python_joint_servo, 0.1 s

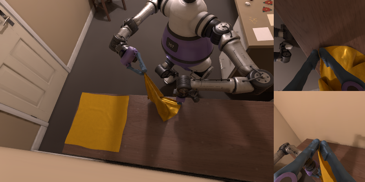R joints 87 -10 -50 51 -69 49 -6, 572 232 1162, 3 100 -9, 79 -8 -61, 1. L joints 85 69 -85 113 88 -91 -11, 430 353 825, 0 0 -100, 82 58 0, 1. Torso joints 104. Camera 754 577 1688, -17 -47 -87, -79 60 -17
right.servo_j([1.523, -0.171, -0.865, 0.882, -1.199, 0.853, -0.111])
right.gripper.move(0.001)
left.servo_j([1.479, 1.207, -1.484, 1.976, 1.543, -1.584, -0.188])
left.gripper.move(0.001)
torso.move(0.104)

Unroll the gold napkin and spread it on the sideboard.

right.servo_j([1.501, -0.116, -0.881, 0.985, -1.242, 0.826, -0.187])
right.gripper.move(0.000)
left.servo_j([1.468, 1.300, -1.474, 2.009, 1.545, -1.580, -0.281])
left.gripper.move(0.000)
